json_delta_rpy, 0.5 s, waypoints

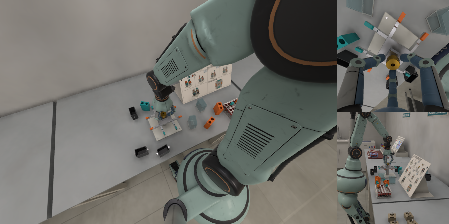R 304 85 138, -1 0 -100, -100 -6 1, 39, tips 0 -27 146, 24 14 146, -23 13 146. Base. Camera 32 182 665, 45 -21 -87, -42 -91 0

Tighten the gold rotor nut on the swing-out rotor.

{"arm": {"position": {"x": -0.2, "y": 0.1, "z": 0.0}, "rotation": {"roll": -0.5, "pitch": 0.0, "yaw": -30.6}, "grip": 0.18, "thumb": {"thumb_x": 0.0, "thumb_y": 6.9, "thumb_z": 0.0}, "index": {"index_x": -7.1, "index_y": -4.1, "index_z": 0.2}, "middle": {"middle_x": 6.4, "middle_y": -3.3, "middle_z": 0.1}}, "base": {"forward": -0.2, "left": 0.0, "turn_left": 0.0}}
